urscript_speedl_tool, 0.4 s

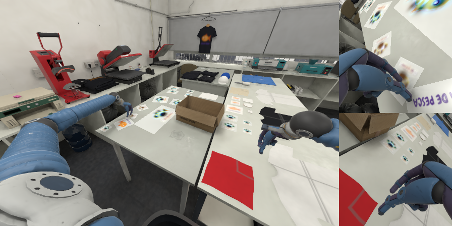R 445 445 371, -12 99 -4, 41 8 91, 17, tips 17 18 144, 15 67 142, 6 33 80, -9 31 70. L -398 611 914, -2 100 -5, -50 -6 -87, 13, tips 16 -20 145, 15 -62 142, 6 -35 80, -9 -32 70. Camera 647, 0 54 84, 100 0 0

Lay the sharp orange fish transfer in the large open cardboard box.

speedl(in_tool([-0.004, 0.000, 0.000, 0.00, 0.00, 0.00]), a=5) # right
rq_move(215) # right
set_thumb([0.000, 0.000, 0.000]) # right
set_index([0.000, 0.000, 0.000]) # right
set_middle([0.000, 0.000, 0.000]) # right
set_ring([0.000, 0.000, 0.000]) # right
speedl(in_tool([-0.009, -0.075, 0.000, -0.01, 0.00, -0.02]), a=5) # left
rq_move(229) # left
set_thumb([0.000, 0.000, 0.000]) # left
set_index([0.000, 0.000, 0.000]) # left
set_middle([0.000, 0.000, 0.000]) # left
set_ring([0.000, 0.000, 0.000]) # left
